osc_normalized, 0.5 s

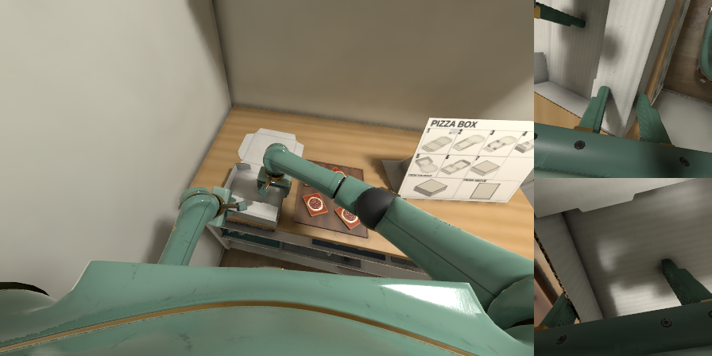R 442 -3 893, 1 2 -100, 20 98 2, 95. L 350 145 935, 41 -15 -90, -88 18 -44, 36. Base. Camera 94 3 1512, 55 3 -83, 5 -100 0

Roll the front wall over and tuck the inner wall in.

[0.001, 0.000, 0.000, 0.000, 0.000, 0.000, -0.72, -0.002, -0.004, -0.037, 0.101, 0.296, 0.019, 0.59, 0.000, 0.000, 0.000]
